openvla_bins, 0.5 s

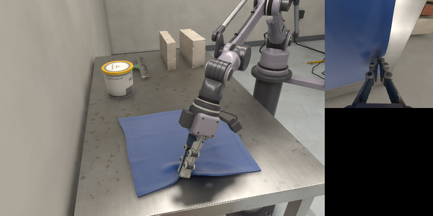R 54 143 582, -28 94 20, 21 27 -94, 4. Camera 460, -3 -85 -53

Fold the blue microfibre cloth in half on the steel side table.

125 118 139 59 139 116 14
